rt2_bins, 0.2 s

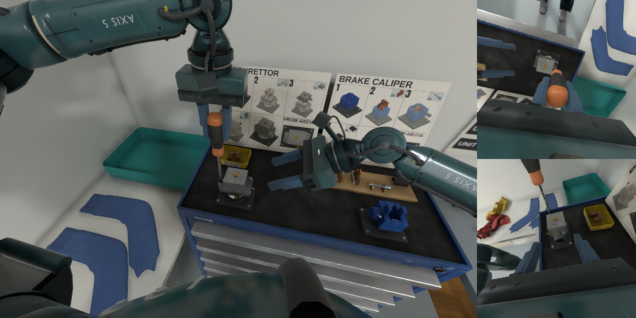R 432 15 125, -3 83 -56, 100 3 0, 66. L 415 145 230, -1 1 -100, -7 100 1, 29. Base. Head 15 44. Camera 108 20 472, 70 18 -70, 25 -97 0

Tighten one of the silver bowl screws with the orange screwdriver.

0 128 128 128 128 128 128 103 128 127 128 128 128 49 255 128 128 128 128 128
